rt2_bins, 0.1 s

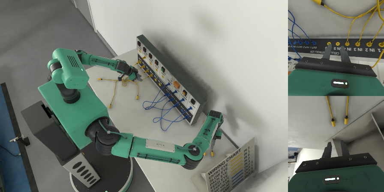R 584 -554 906, -47 -43 -77, 67 -74 0, 30. L 591 144 944, 58 -28 -76, 44 90 0, 31. Base. Camera -26 -627 2127, 37 43 -82, 77 -64 0

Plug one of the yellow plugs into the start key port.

0 128 128 128 128 128 128 186 123 124 129 128 128 116 184 128 128 128
